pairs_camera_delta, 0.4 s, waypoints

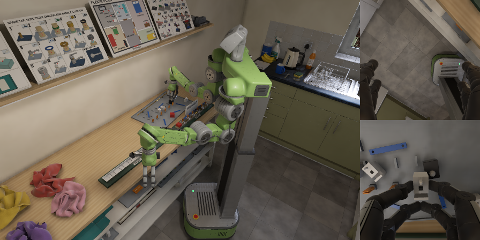R -66 -199 2110, -6 79 61, 57 -48 67, 16, tips 18 -14 147, 18 18 147, -18 6 143, -18 -5 143. L -148 260 1175, -5 80 60, -4 -60 80, 126, tips 18 74 147, 18 -74 147, -18 -74 147, -18 74 147. Base. Camera 2068, 5 -80 -60

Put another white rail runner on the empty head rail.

R: position x=-46 y=+94 z=-131 rotation rx=-0.6 ry=+0.7 rz=+0.5 grip=-15 thumb thumb_x=+0 thumb_y=+23 thumb_z=-11 index index_x=+0 index_y=-33 index_z=-18 middle middle_x=+0 middle_y=-20 middle_z=-11 ring ring_x=+0 ring_y=+20 ring_z=-11 | L: position x=+0 y=+0 z=+0 rotation rx=+0.1 ry=+0.0 rz=+0.1 | base forward=+0 left=+0 turn_left=+0.0
